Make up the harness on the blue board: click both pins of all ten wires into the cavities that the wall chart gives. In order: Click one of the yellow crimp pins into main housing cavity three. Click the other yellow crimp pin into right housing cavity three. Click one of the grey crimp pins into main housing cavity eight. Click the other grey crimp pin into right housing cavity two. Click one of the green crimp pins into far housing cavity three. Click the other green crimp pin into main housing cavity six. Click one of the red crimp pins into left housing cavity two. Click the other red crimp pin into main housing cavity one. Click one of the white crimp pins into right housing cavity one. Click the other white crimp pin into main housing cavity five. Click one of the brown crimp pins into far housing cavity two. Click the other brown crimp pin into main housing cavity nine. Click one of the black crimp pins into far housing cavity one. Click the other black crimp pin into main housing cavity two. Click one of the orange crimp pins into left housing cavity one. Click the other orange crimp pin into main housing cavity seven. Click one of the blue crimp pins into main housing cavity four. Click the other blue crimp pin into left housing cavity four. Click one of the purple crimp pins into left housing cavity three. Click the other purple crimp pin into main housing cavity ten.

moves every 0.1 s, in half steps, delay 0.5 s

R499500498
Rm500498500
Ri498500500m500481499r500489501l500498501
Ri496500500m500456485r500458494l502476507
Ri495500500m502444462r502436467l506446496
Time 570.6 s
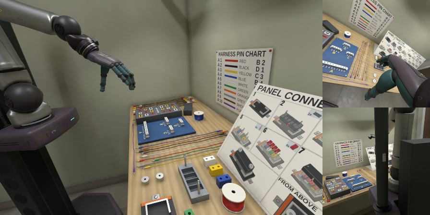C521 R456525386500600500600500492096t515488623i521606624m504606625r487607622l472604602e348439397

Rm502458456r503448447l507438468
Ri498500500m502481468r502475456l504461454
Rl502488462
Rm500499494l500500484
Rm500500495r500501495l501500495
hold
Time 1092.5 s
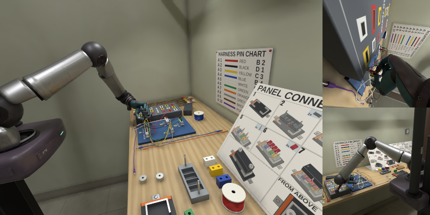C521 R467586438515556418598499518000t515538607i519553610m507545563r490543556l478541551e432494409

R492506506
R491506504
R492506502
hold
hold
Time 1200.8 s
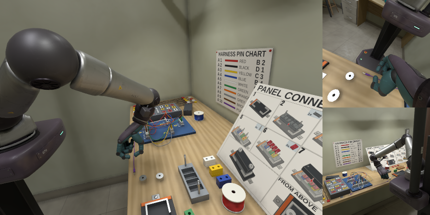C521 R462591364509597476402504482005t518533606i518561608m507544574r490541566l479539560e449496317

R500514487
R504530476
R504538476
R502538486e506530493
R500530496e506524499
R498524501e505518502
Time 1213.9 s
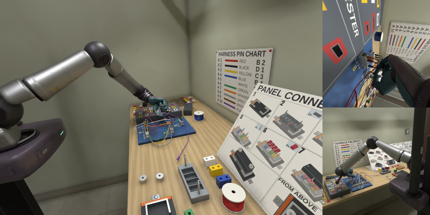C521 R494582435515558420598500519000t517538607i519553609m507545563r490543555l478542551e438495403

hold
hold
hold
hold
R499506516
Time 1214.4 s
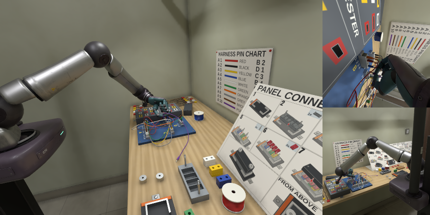C521 R494582435515558420598500519000t517538607i519553609m507545563r490543555l478542551e438495403

R501512530e500536520
R509512533
R519508522t502511494i502489493
R528502509t502513492i503487491
R528498502t502509495i502491494
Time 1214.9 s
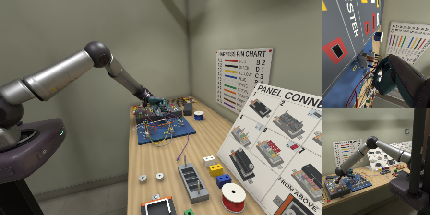C521 R494582435515558420598500519000t517538607i519553609m507545563r490543555l478542551e438495403

R517498494
R505500487
R497506484t501510495
R497510488
R497508495
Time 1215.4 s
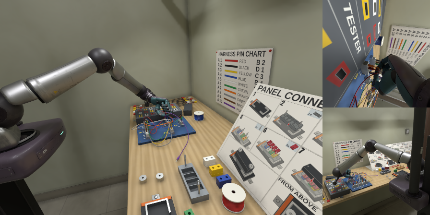C521 R497584440515557419598500518000t517538607i519553609m507545563r490543555l478542551e438500406

R496506500
R493506503t502511494i503489493
R493506503t502513492i503487491
R493506503t502515491i503486490
Rt503517490i504484489
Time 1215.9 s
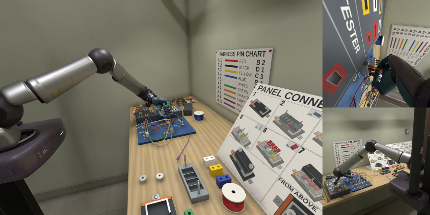C521 R499586438515557420598500519000t517538607i519553609m507545563r490543555l478542551e439501405

Rt504518488i504483487
Rt504519488i504482487
hold
hold
R496502500
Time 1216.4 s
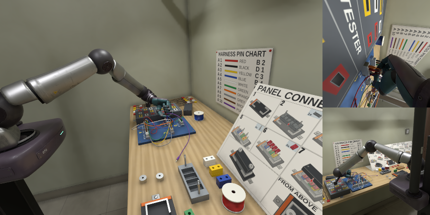C521 R499586439515557420598500518000t516538606i519554609m507545563r490543555l478542551e438501406

R496500500
R494500501
R493500503
Rt503515491i503485490m500500499
Rt503512493i503487492
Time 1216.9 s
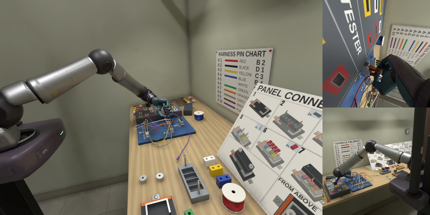C521 R499586439515557420598500518000t516538607i519554609m507545563r490543555l478542551e438501406

R496498502t502509495i502490494
R496500502
hold
R496502500t502510494i502489493m500500501
Rt503512492i503487491
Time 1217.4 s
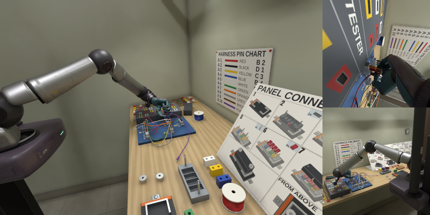C521 R498586439515557420598500518000t516538607i519554609m507545562r490543555l478542551e438501406

Rt503514491i503485489
Rt503516490i503484488
R497500499t504518489i504482487
Rt504519487i505481485
hold
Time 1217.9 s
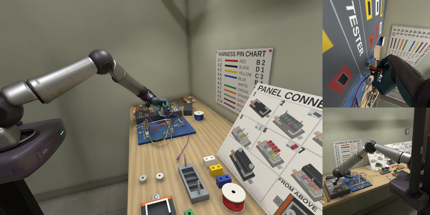C521 R498586440515558420598500518000t517538607i520554610m507545562r490543555l478542551e438502407

hold
R496500502
R495500504
R494500507
R494500510
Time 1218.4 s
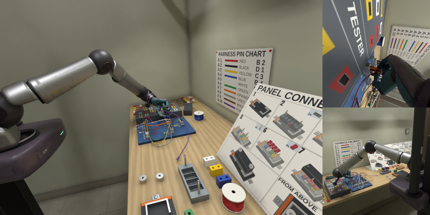C521 R498586440515557420598500518000t516539607i519554610m507545563r490543555l478542551e438502407

R494502510
R493502508
R491504504
hold
R492506502
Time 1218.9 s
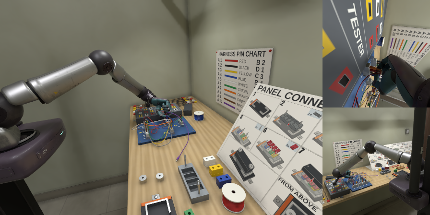C521 R498586440515557419598500518000t516539606i519554610m507545563r490543555l478542551e438502407

R494506501
hold
R495508503
R493508503
R493506503
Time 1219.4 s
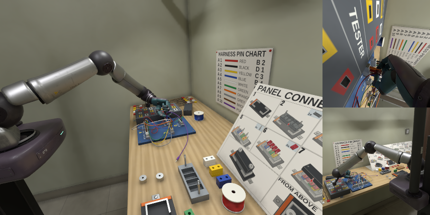C521 R498586440515557419598499518000t516539606i518554610m507545563r490543555l478542551e437503408

R491506500
hold
hold
R495506498
hold
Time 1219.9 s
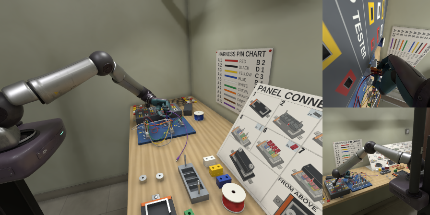C521 R498587441515557420598499518000t516539606i518555610m507545563r490543555l478542551e437503408

hold
hold
R495502498
hold
hold
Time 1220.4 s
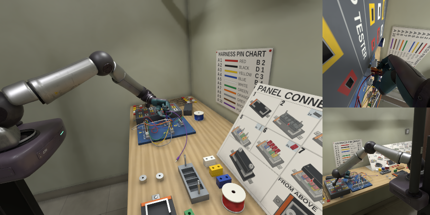C521 R497587441515558420598499518000t516539606i518555610m507545563r490543555l478542551e437503408

hold
hold
R498488496
R497474495
R503448492508502498500e504464480
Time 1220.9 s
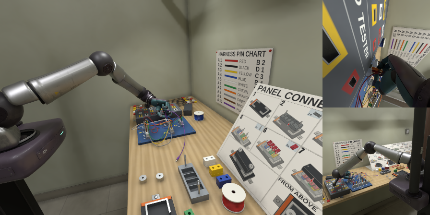C521 R497588441515558420598500519000t516539606i519555610m507545563r490543555l478542551e437503408

R510426489515506495500t503514491i504483488m500500499e506446466
R524408486528510493500t503510495i503487492e508432452
R540404486538512491500t502509496i502489493e508428443
R560410482544514490500e513440439
R576422479546516489500t502509495e517456439
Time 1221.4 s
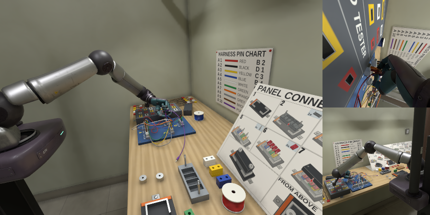C521 R497586441515558420598500519000t516539606i519554610m507545563r490543555l478542551e437502408

R589436478547516491500
R597448476547518491500
R600470473547518491500
R602490467547518491500
R600514464546518494500
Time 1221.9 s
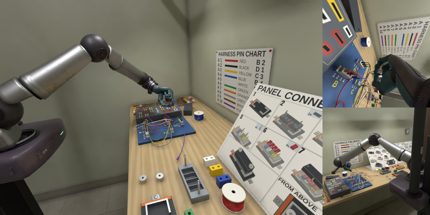C521 R504569439513574434599491510000t516538607i523553609m507545562r490543555l478542551e439489398

R597532461546520494500t503512493i498489493m500500501e541542456
R592548461547520496500t504514491i499488491
R588556461547522496500t505516490i500486490
R584564462547522496500t505517488i502484488
R575572467545522496500t505519487i504482487
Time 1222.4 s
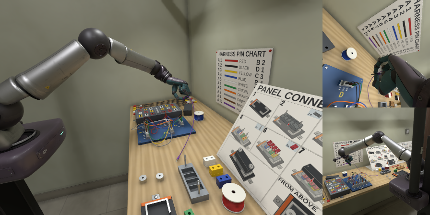C521 R525562435511591460599485493000t516538607i523553609m507545562r490543555l478542551e444486387

R558586473546522498500i504482486
R540596481544522499500
R523604487542522500500e524568475
R514604491536520501500e518568482
R506590493524514500500t503516490i503485490m500500499e515562490
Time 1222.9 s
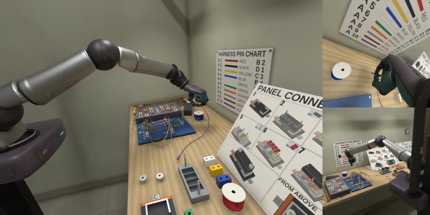C521 R544574429509599489596488474000t517538607i519553609m507545563r490543555l478542551e452496379

R501568497t502511493i502489493
R499540498t502510494i502490494
hold
hold
R496502497t502511494m500500501
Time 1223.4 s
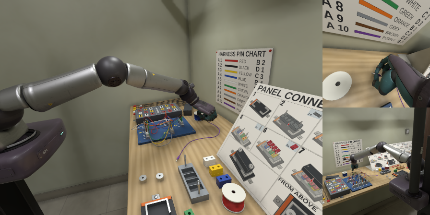C521 R551594427509598517590499457000t517538607i519553609m507545563r490543555l478542551e457509374

Rt503513492i503488492
Rt503515491i503486491
Rt503516490i504485490
Rt503518488i504483488
Rt503520487i504482486
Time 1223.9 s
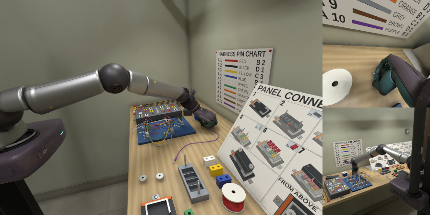C521 R552601427510597520589500455000t516538607i519553609m507545562r490543555l478542551e458515374

hold
hold
hold
hold
hold
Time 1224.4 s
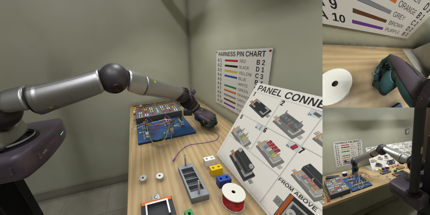C521 R551601427511597520590499455000t517538606i519553609m507545563r490543555l478542551e458515374

hold
Rt502517489i503484489
Rt501507496i501493496
Rt500499500i500501500
Rt500497500i500503500
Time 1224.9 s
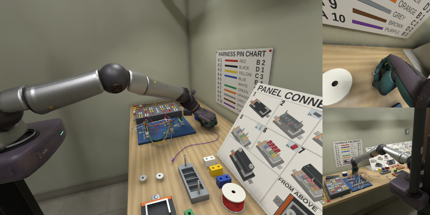C521 R551601427511597520590499455000t516538606i519553609m507545563r490543555l478542551e458515374

Rt501495500i500505500
Rt501493500i499509499m500499504r500498504l500499503
Rt501492500i498509499m500499506r500499503
Rt501493501i499508500m499500506r500498507l501498506
Rt501498501i499503500m499499508r500499508l501498507
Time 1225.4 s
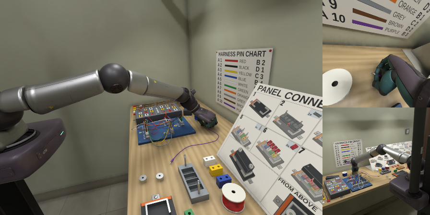C521 R552601427511597520590499455000t516537606i519554609m507545563r490543555l478542551e458515374

Rt501503500i501496499r500499506l501498505
Rt501510497i502489496m500499501r500500501l500500501
R499496498t501516493i503484492m500500497r500500497l500500497
R499488498t501515493i502486493l501500497
R499466498t500509496i501492496m500500497r500500497l501501497
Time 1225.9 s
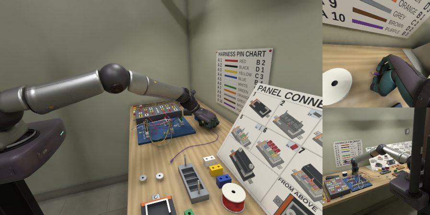C521 R551601427510597520590500455010t518529606i518564608m506544569r490541561l478540555e458515374

R498444496t500504499i501496499m500500497r500500497l501501498
R492444484t500498500i500499500m500500497l500500498
R482462467t499494502i499503501m500500497r500500497l500500498
R481484465m500501498r499501498
Rt499497502i499504502m500501500r499501500l500501500
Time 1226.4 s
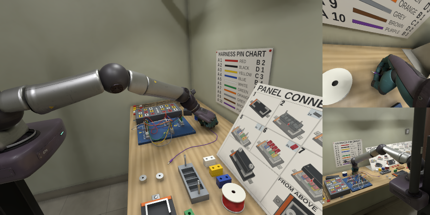C521 R551601427510597520590500455000t518538604i519556605m506543570r490540562l479539557e458515374

Rt500498501i500503501m500500505r500500505l500499504
Ri500502501l500499504
hold
Rm500500502r500500502l500500502
R498498496m500500502r500500502
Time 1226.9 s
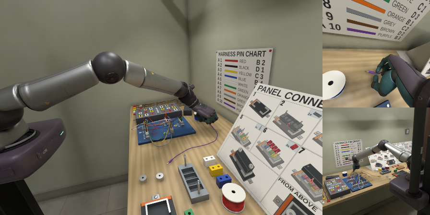C521 R550593424511597520589499455001t518534605i519558606m506543566r490541559l479540553e458506369

Rm500500502l500500502
Rm500500502r500500502
Rm500500502
hold
R503502501500494500500
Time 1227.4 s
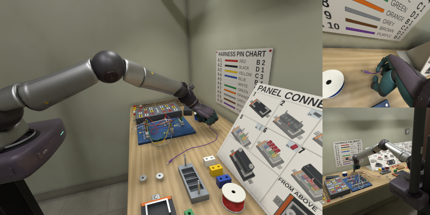C521 R549593423510597520590500455005t518532606i518561608m506543571r490540564l478539558e458505368

R512510506500484500500
R520516508500474500500
R526520512502468499500
R520522510502470499500
R512528506
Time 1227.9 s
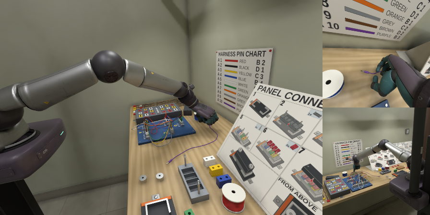C521 R549593422510597520590500456005t518532606i518561608m506543574r490540566l478539559e458505368

R503528501
R500524500
R499518498
R499514498
R499508498
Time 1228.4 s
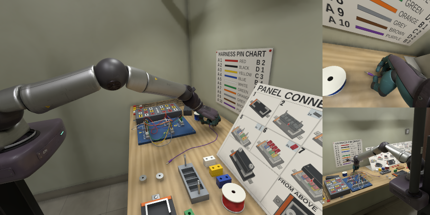C521 R553597425506597521596500472005t518532606i518561608m506543574r490540566l478539559e459511367

hold
hold
R497508499i499501500
Rt500504501i500496501
hold
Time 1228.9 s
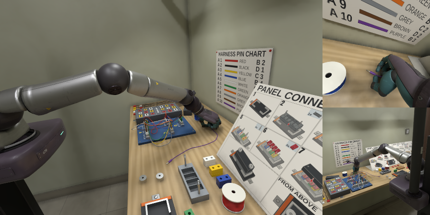C521 R553601425506597522597500474005t518532606i518561608m506543574r490540566l478539559e460515367

Rt500504501
Ri501495500
Rt499502500i500495500
Rt499497500i500495500
R496508497i500496500
Rt500501499i500497499
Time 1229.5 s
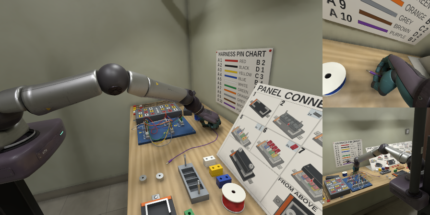C521 R554601425506597522597499474000t518536606i518558608m506543574r490540566l478539559e460515368

Rt501510496i502492495m500500498r500500497l501500498
Rt502516492i503487491m500500497
Rt502517491i503486490m500500497l501501497
Rm500500497r500500497l501500497
Rt501515492i502488492m500500497
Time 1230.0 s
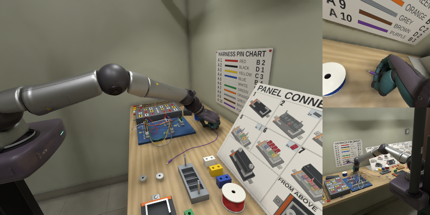C521 R554601425507597522597499474000t518535605i519552607m506543574r490540566l478539559e460515368

Ri503487492m500500497r500500497l500500498
R496502497t502515491m500500497r499500497l500500498
R496494497t502516491i503486491m500500497l500500498
R496486497t502517490m500500497r500501497l500501498
R496478497m500500497l500501498e500492491
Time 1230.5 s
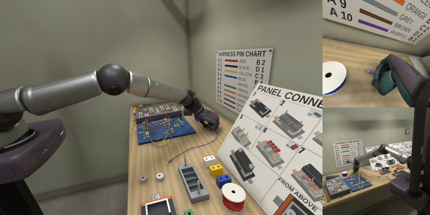C521 R554602425506597522597500474000t518540604i520549605m506543571r491540563l479540556e460515368

R499468498500500500500t502513493i503488493m500500497r500501498
R499464498t501509495i502492495r500501498l500501498
R499468498t501508496i501493496m500501498
Rr499501499l500501499
Rm500502499r499502499
